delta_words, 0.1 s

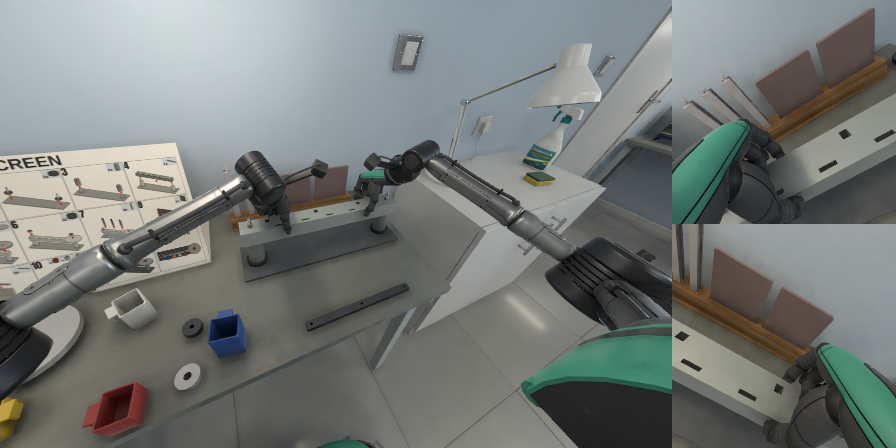R 102 372 513, -16 98 -7, -40 0 92, 26, tips 15 17 124, 16 72 126, 6 45 63, -10 43 56, -22 42 51. L -99 372 425, 16 99 7, 39 0 -92, 26, tips 15 -18 124, 15 -73 125, 6 -45 63, -10 -42 56, -21 -41 51. Base. Head -22 30. Camera 493, 5 66 75, 100 -8 0

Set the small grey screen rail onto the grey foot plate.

R right 1 down 1 near 1 tipaway 0 close 15t499523495i503476493m500500500r500500500l500500500 L down 1 near 1 close 15t501477495i503524493m500500500r500500500l501501501
